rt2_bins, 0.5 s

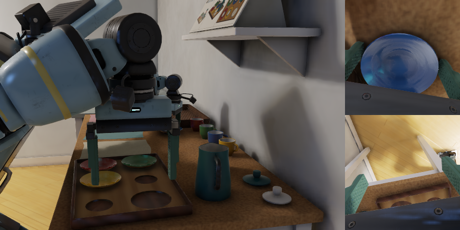R 392 -531 181, 0 0 -100, -100 0 0, 110. L 641 387 19, 0 0 -100, -50 -87 0, 108. Base. Camera 352 -1037 378, 19 96 -20, 98 -20 0

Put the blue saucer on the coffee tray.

0 128 128 128 128 128 128 0 128 127 142 128 128 128 23 128 128 128
